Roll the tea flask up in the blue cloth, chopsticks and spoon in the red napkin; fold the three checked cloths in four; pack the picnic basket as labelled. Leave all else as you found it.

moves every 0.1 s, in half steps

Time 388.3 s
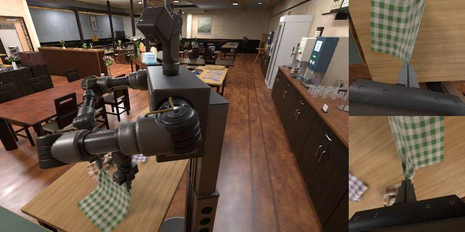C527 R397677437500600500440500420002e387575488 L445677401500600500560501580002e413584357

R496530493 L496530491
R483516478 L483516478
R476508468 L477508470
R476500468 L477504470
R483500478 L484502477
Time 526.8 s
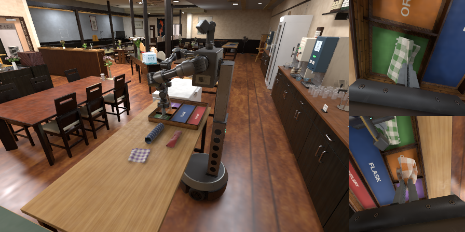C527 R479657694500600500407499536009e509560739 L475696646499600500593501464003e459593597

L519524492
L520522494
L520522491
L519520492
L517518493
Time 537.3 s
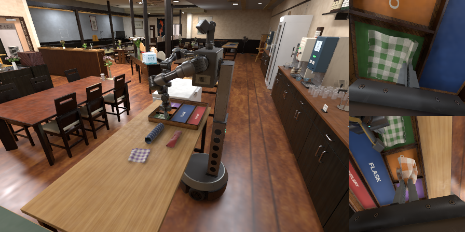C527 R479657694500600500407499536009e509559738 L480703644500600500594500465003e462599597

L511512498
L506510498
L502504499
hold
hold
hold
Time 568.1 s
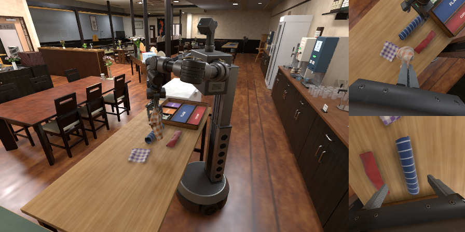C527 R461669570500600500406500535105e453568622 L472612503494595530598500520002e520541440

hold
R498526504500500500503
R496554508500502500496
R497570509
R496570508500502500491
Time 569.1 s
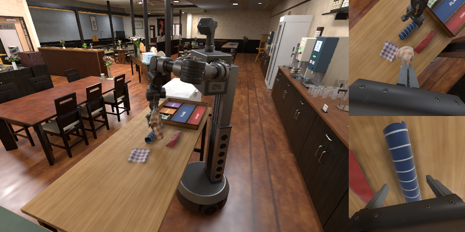C527 R460693573500600500407500536099e457586621 L472612503494595530598500520002e520542440

R500534500500500500497
R501536502500500500507
R500536500
R503538501
R500536500
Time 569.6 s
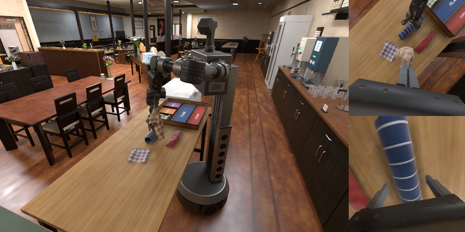C527 R460701573501600500407500536096e460593619 L472612503494595530598500520002e520541440

R500536500
R500532500e516534502
R502520499498500501503
hold
R498500501500500500495
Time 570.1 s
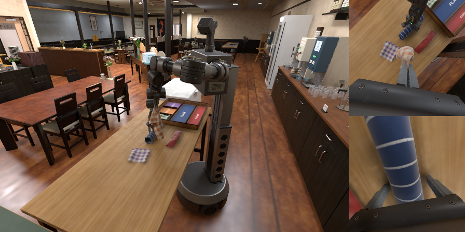C527 R460709573500600500407500536099e463599619 L472612503494595530598500520002e520541440

R500500500500500500475
hold
hold
hold
R501500502500500500479
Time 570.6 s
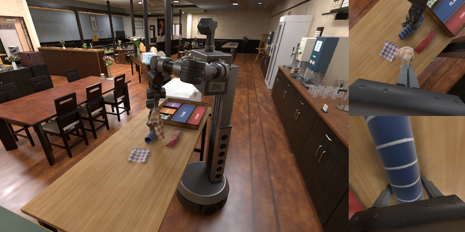C527 R460709572500600500407500536074e463599619 L472612503494595530598500520002e520541440

hold
hold
R500500500
R500500500500500500490
R500500500500500500490
R500500500500500500490
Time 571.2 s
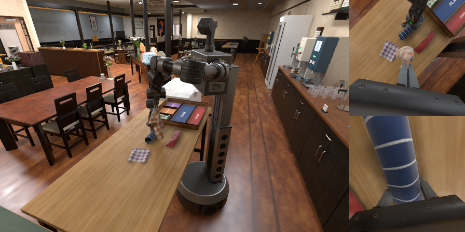C527 R460709573500600500407500536059e463599619 L472612503494595530598500520002e520541440

hold
hold
hold
hold
hold
R500492500
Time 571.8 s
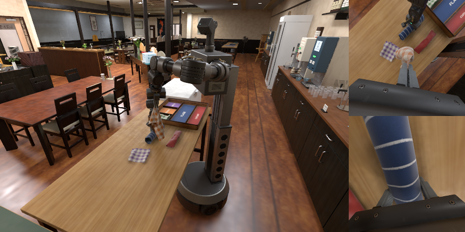C527 R460709573500600500407500536059e463599619 L472612503494595530598500520002e520541440

R500482500
R500472500
R500462500
R501456502
R502456503
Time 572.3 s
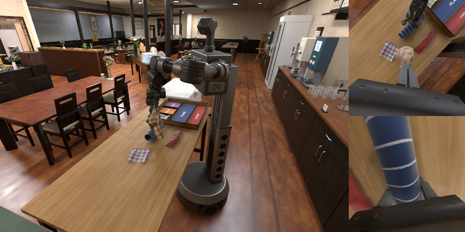C527 R460701573500600500407500536059e461595621 L472612503494595530598500520002e520541440

R502456506
R504456509
R507450514
R512446518
R512446521e484460523
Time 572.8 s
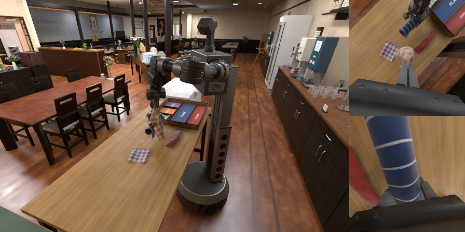C527 R462689576500600500407500536059e456587626 L472612503494595531598500520002e520541440

R515448522e485460520
R512444521
R513446523
R517454532
R526468545
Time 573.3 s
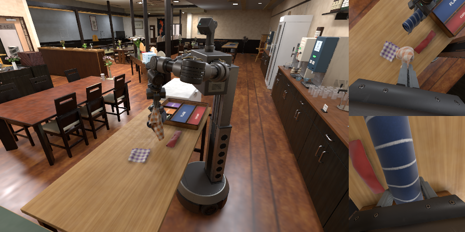C527 R465677583500600500407500536059e453578633 L472612503494595531598500520002e520541440

R532484558
R538494566
R541498571
R539496572e501498558
R539494572e502496557
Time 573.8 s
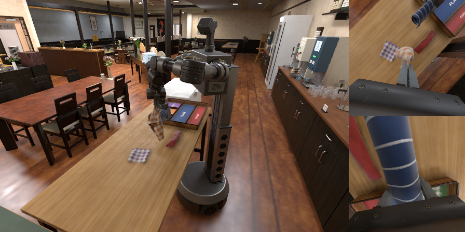C527 R474676599500600500407500536059e452578648 L472612503494595530598500520002e520541440

R538494573e505498557
R541496574e507502560
R541496574e511504563
R542498573e514506563
R541498574e518506565
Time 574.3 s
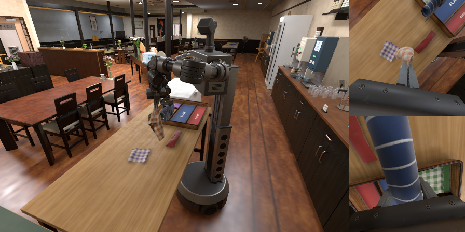C527 R484676620500600500407500536059e454579664 L472611503494595530598500520002e520542440

R542498576e521506566
R539496572e524506568
R539498568e526506567
R537500565e531506566
R537504562e535510566
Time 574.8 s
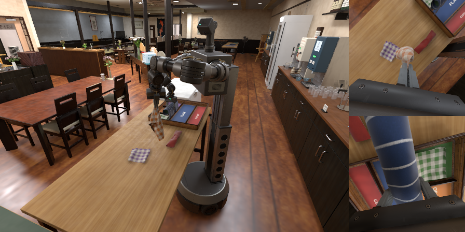C527 R494676638500600500407500536059e460581682 L472611503494595530598500520002e520542440

R538504559e540512570
R535506556e552522576
R538506556e562522581
R538506556500502500500e563512578
R538504556e564500577
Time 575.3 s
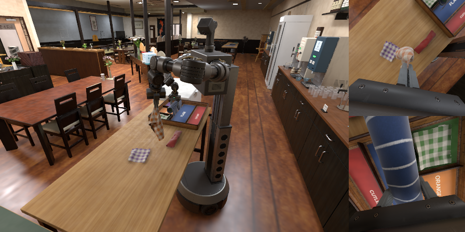C527 R503679653500600500407500536059e473586701 L472611503494595530598500520002e520541440

R538504556e572496577
R538502556e580490579
R538502556e586484577
R535502556e589478570
R529504546e576478555
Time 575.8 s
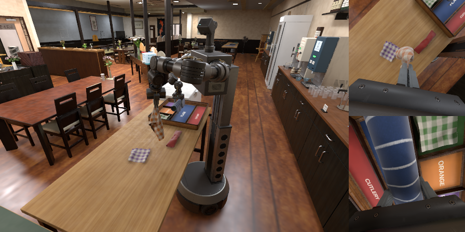C527 R512680666500600500407500537059e493583721 L472612503494595530598500520002e520542440

R522504533e557482538
R511500517e530486519
Re512494507
hold
hold
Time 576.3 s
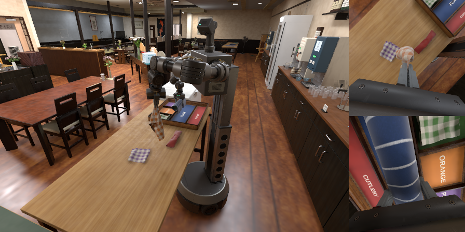C527 R514681670500600500407500537059e501581726 L472612503494595530598500520002e520542440

hold
hold
hold
R503498498
hold
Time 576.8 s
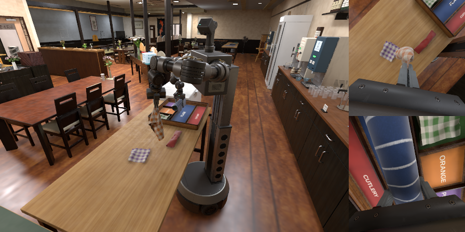C527 R515681670500600500407500537059e501581726 L472611503494595530598500520002e520542440

hold
hold
hold
hold
hold
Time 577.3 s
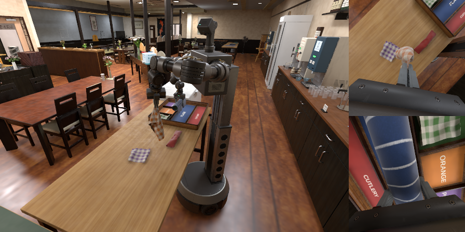C527 R515681670500600500407500537059e501581726 L472611503494595530598500520002e520542440

hold
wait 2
R502498499
R502506499
R502514499
R503524501
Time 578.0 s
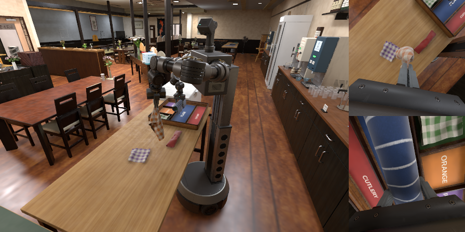C527 R515684670500600500407500537059e501582726 L472612503494595530598500520002e520542440

R503530498
R503534498
R502534499500498500500
R502532499
R502528496
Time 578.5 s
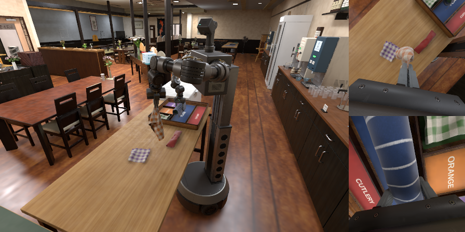C527 R515692670500600500407500536059e500587724 L472611503494595530598500520002e520542440

R504524495
R503520498
R504518499
R503518498
R505518497
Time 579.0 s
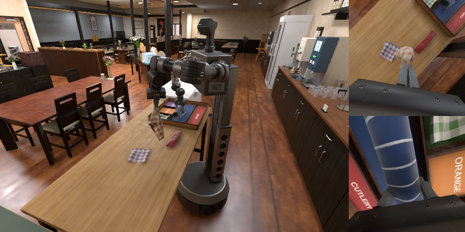C527 R516699669500600500407500536059e500592722 L472611503494595530598500520002e520542440

R507516496
R508514494
R513512494
R515512494
R517512496
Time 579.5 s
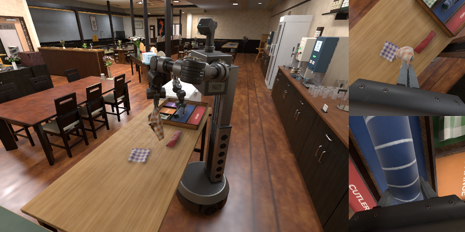C527 R519704668500600500407500536059e501596721 L472612503494595530598500520002e520542440

R514510495
R511508495
R509506496
R508504497
R506502498
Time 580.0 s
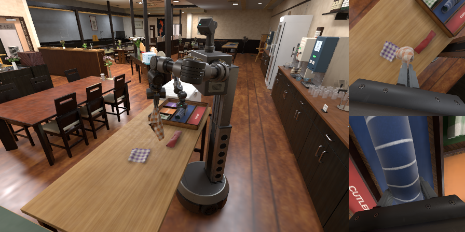C527 R521706667500600500407500536059e501599720 L472612503494595530598500520002e520542440

R506502498
R506502498
hold
R502498499
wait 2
R500498500500500500505
hold
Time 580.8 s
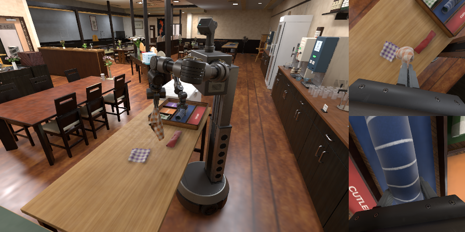C527 R522707667500600500407500536059e502600719 L472612503494595530598500520002e520542440

R500500500500500500514
hold
R500500500500500500494
hold
hold
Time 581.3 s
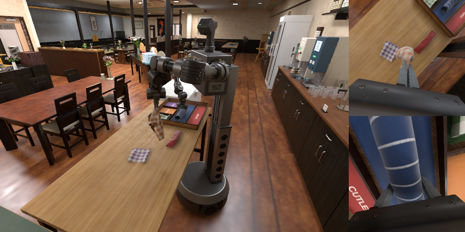C527 R522707667500600500407500536069e502600719 L472612503494595530598500520002e520542440

hold
R500500500500500500506
hold
R500500500
hold
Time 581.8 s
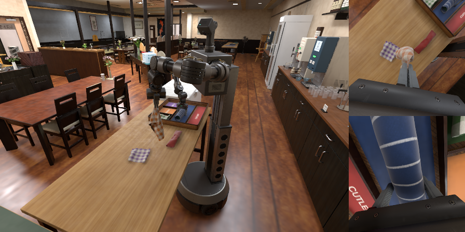C527 R522707667500600500407500536073e502600719 L472612503494595530598500520002e520542440

R500500500500500500506
hold
hold
hold
R503490501e497492499
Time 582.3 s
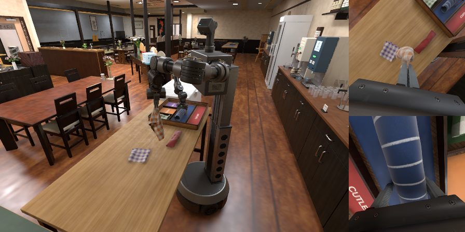C527 R522707667500600500407500536079e502600719 L472612503494595530598500520002e520542440

R503472501e497480507
R501460502500500500505e501474512
R500456500e502474513
R499454498500500500503e499474513
R500454500e498474511
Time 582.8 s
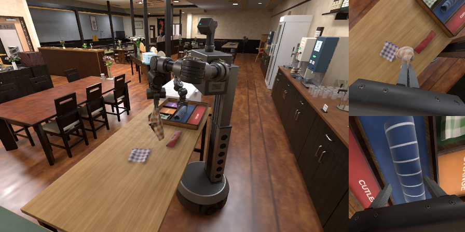C527 R522697667500600500407500536083e502594722 L472612503494595530598500520002e520541440

R500456500
R500456500
R500456500
R500456500
R500464500
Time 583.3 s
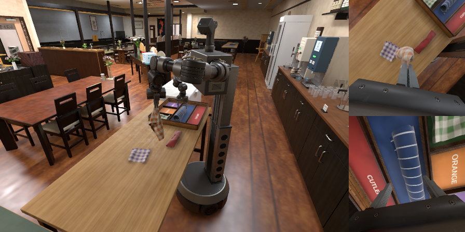C527 R522685667500600500407500536082e501587724 L472612503494595530598500520002e520541440

R500482500500500500505
hold
hold
R500500500500500500496
hold
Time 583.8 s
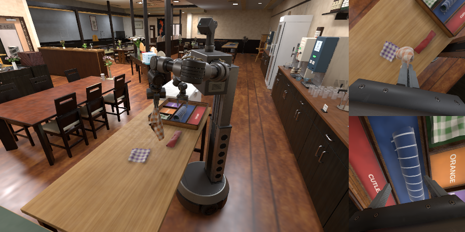C527 R522684667500600500407500536087e501586724 L472612503494595530598500520002e520541440

hold
hold
hold
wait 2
R496496483
R494492463
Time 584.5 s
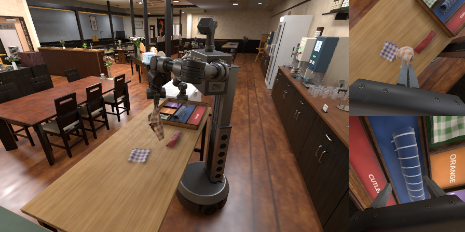C527 R522684666500600500407500536083e499587723 L472611504494595530598500520002e520541440

R487488439
R484486424
R480486421
R481488426e350492273
R482492430e381472269
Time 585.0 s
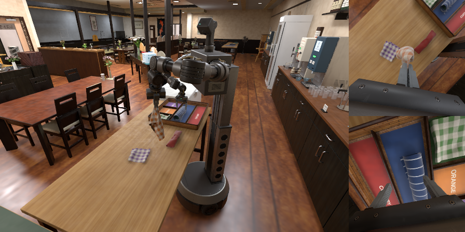C527 R519680648500600499407501536083e466594683 L472612503494595530598500520002e520541440

R482492427e422474278
R485494418e461492311
R487498410e488500358
R486504408e498496387
R485506411500498500500e501488405
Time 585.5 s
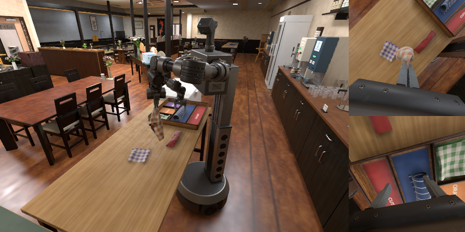C527 R515680626500600500407500536083e456591639 L472611503494595530598500520002e520541440

R483504410e503482418
R484500409e505486436
R484500409e508486444
R484502409
R486504408500498500500
